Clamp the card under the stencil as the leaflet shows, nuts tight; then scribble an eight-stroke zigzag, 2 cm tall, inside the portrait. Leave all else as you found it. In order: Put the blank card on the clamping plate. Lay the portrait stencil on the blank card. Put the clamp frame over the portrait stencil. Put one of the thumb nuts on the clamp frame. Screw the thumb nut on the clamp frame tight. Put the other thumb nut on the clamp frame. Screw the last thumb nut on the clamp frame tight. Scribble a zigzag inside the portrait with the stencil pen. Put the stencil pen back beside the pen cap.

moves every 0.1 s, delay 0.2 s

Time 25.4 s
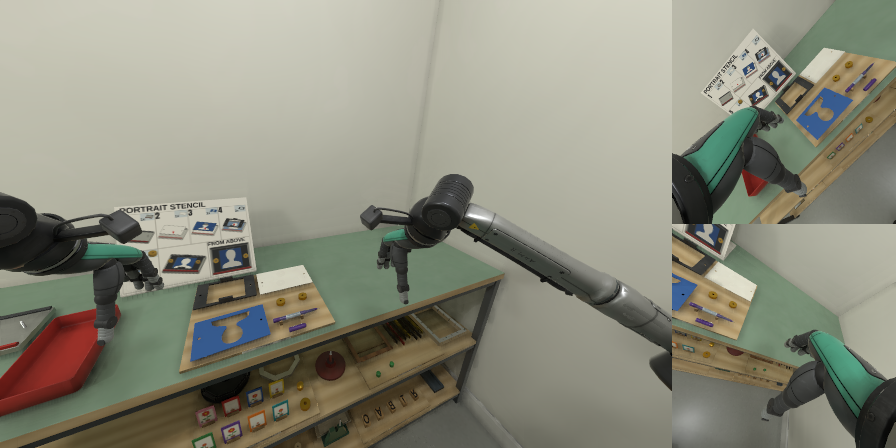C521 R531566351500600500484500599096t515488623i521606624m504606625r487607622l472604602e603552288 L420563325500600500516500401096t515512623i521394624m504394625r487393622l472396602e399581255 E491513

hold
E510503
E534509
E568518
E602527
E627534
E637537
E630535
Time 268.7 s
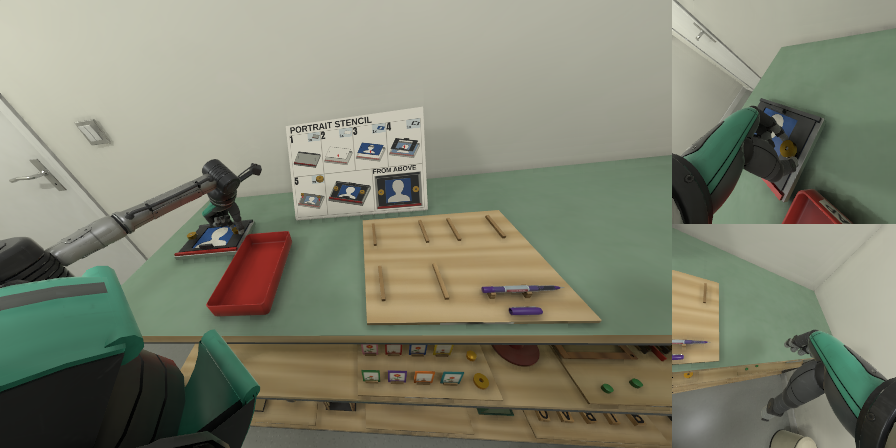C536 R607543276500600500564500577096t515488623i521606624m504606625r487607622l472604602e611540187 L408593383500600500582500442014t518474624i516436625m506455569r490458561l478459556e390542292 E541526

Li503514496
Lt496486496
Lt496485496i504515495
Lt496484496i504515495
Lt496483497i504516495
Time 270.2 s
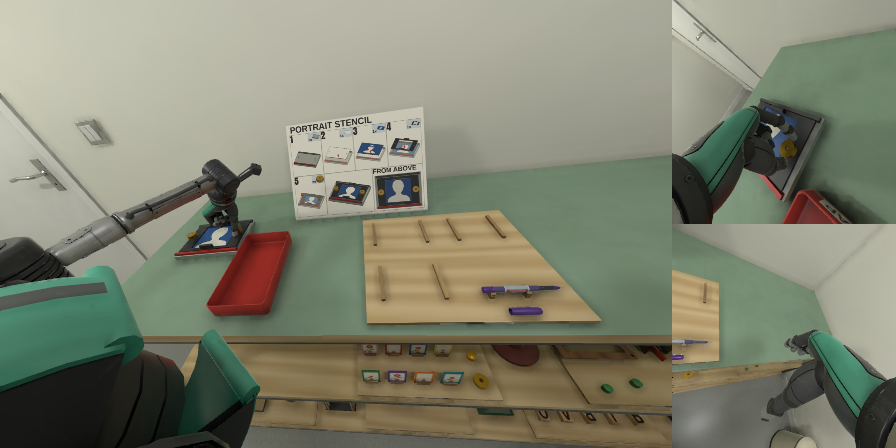C536 R607543276500600500564500577096t515488623i521606624m504606625r487607622l472604602e611540187 L408593383500600500582500442009t501471624i531438625m506455569r490458561l478459556e390542292 E541526

Lt510499499i491501499
Lt505491498i498509498
Lt501485497i501516497
Lt497486497i502515497
hold
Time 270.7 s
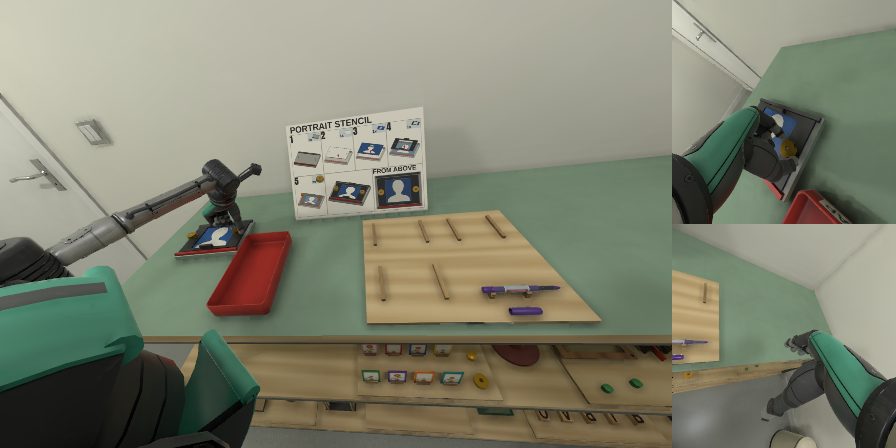C536 R607543276500600500564500577096t515488623i521606624m504606625r487607622l472604602e611540187 L408593383500600500582500442014t518474623i516436625m506455569r490458561l478459556e390542292 E541526

Lt497486497i503514496
Lt497486497i504514496
Lt496485497i505515496
Lt496484497i505515496
Lt497483497i504516495
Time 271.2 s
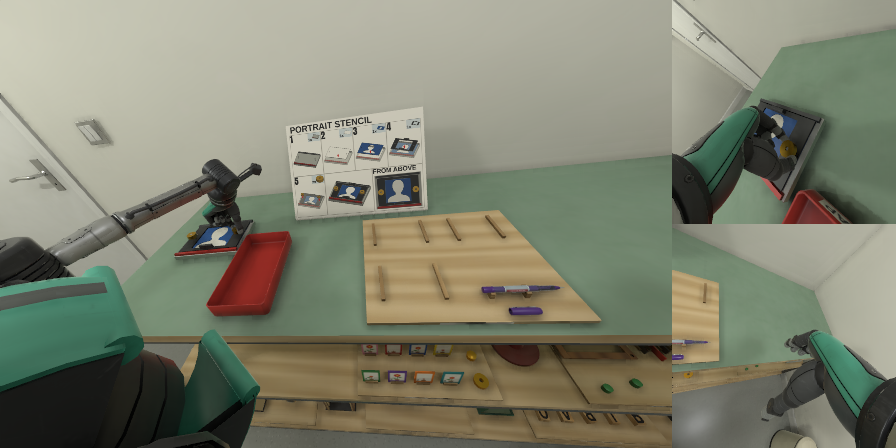C536 R607543276500600500564500577096t515488623i521606624m504606625r487607622l472604602e611540187 L408593383499600500582500442012t513473624i519437626m506455569r490458561l478459556e390542292 E541526

Lt498482497i501516495
Li499516495
Lt496497500i502503500
Lt496500500i504500500
Lt496502500i504498500
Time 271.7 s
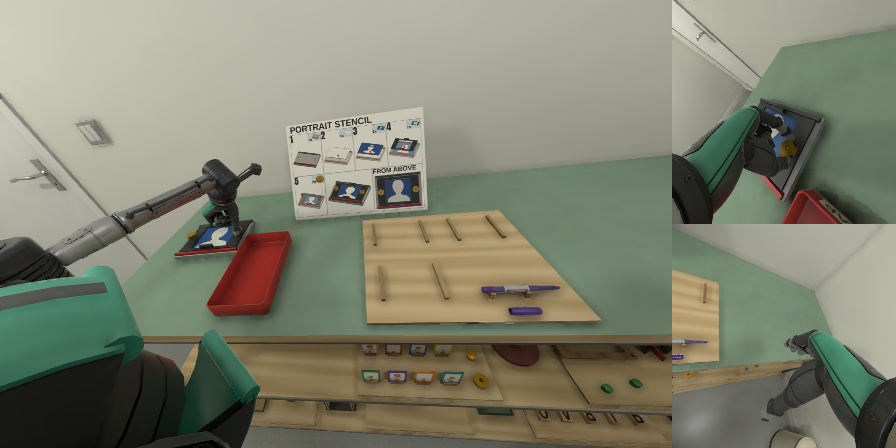C536 R607543276500600500564500577096t515488623i521606624m504606625r487607622l472604602e611540187 L408593383500600500582500442004t504468624i529441626m506455569r490458561l478459556e390542292 E541526

Lt499503500i501497500
Lt506507500i495494500
Lt513508500i487493500
Lt516507500i484494500
Lt512502499i488499499
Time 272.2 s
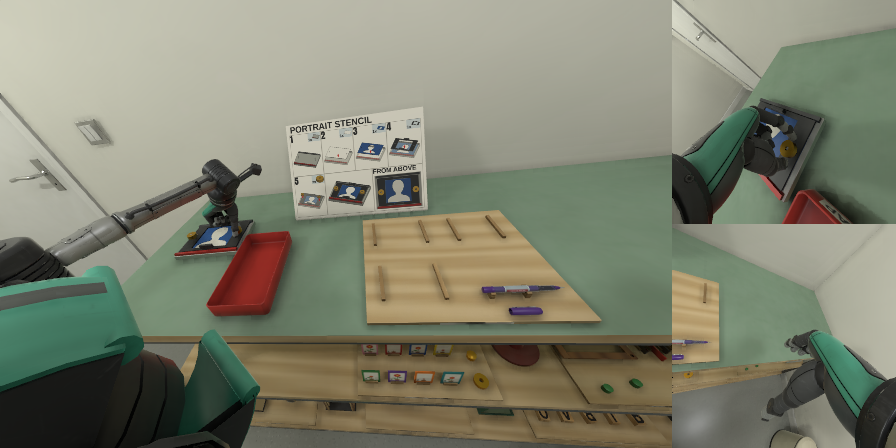C536 R607543276500600500564500577096t515488623i521606624m504606625r487607622l472604602e611540187 L408593383500600500582500442013t506474624i526435626m506455569r490458561l478459556e390542292 E541526

Lt506494499i495506499
Lt502487497i500513497
Lt501484497i502515497
Lt498487497i503514496
Lt497487497i503514496
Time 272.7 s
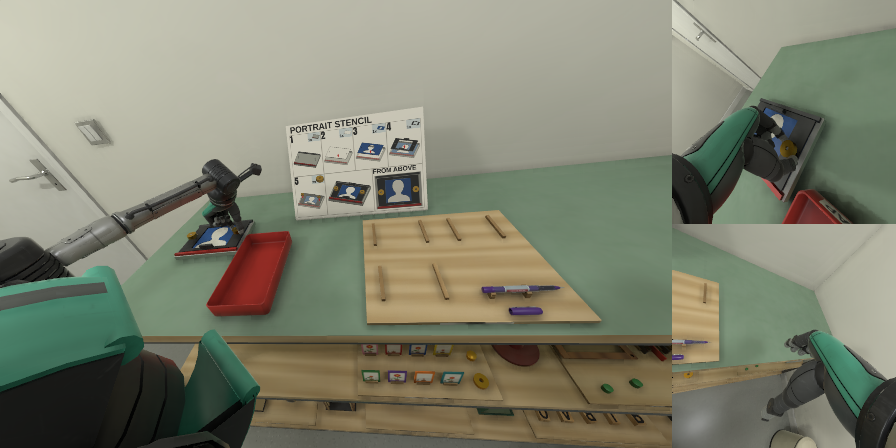C536 R607543276500600500564500577096t515488623i521606624m504606625r487607622l472604602e611540187 L408593383500600500582500442013t517473623i515436625m506455569r490458561l478459556e390542292 E541526

Lt497486497i504514496
Lt496485497i504515496
Lt496484497i504515495
Lt497483497i504516495
Lt498483497i502516495
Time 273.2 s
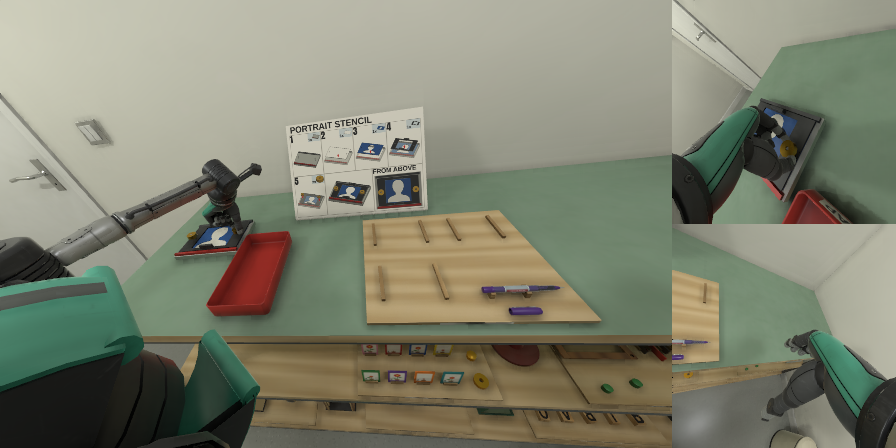C536 R607543276500600500564500577096t515488623i521606624m504606625r487607622l472604602e611540187 L408593383499600500582500442011t513473624i520437626m506455569r490458561l478459556e390542292 E541526

Lt500482497i501516495
Li498516495
Lt496498500i503502500
Lt495502500i504498500
Lt497503500
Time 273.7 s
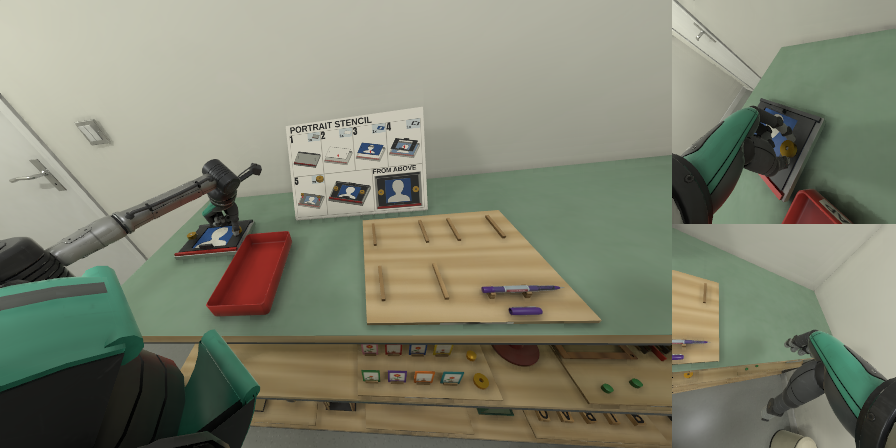C536 R607543276500600500564500577096t515488623i521606624m504606625r487607622l472604602e611540187 L408593383500600500582500442003t503467624i530442625m506455569r490458561l478459556e390542292 E541526

Lt503506500i498494500
Lt510508500i490492500
Lt516508500i484493500
Lt515504500i486497500
Lt509497499i492504499
